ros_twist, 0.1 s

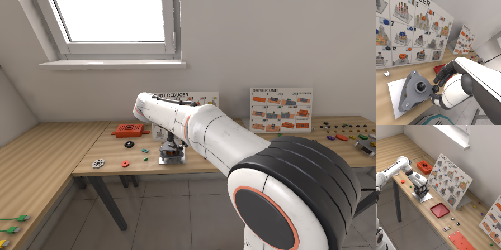R 554 164 116, -1 -2 -100, 60 -80 1, 34, tips 21 39 177, 34 94 178, 9 94 178, -14 58 90, -31 56 81. Base. Camera 30 153 586, 83 -4 -56, -5 -100 0

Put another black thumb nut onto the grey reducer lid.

twist: {linear: {x: 0.007, y: -0.002, z: 0.052}, angular: {x: 0.00, y: 0.00, z: 0.00}}
gripper: {position: 0.035}
thumb: {thumb_x: 0.000, thumb_y: 0.000, thumb_z: 0.000}
index: {index_x: 0.000, index_y: 0.000, index_z: 0.000}
middle: {middle_x: 0.000, middle_y: 0.000, middle_z: 0.000}
ring: {ring_x: 0.000, ring_y: 0.001, ring_z: 0.010}
little: {little_x: -0.001, little_y: -0.003, little_z: 0.020}
cmd_vel: {linear: {x: 0.000, y: 0.000}, angular: {z: 0.00}}
